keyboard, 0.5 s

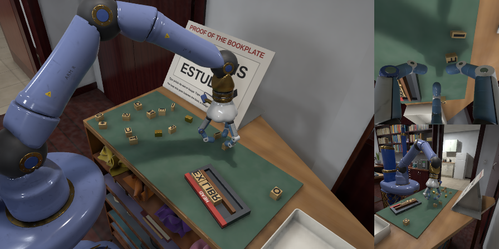R 128 578 648, 7 99 -12, 100 -7 6, 40, tips 0 -28 133, 24 14 133, -24 14 132. Base. Camera 642, 2 62 78, 100 -4 0

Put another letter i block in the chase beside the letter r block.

> d4 f14 w60 k2 e1 l1
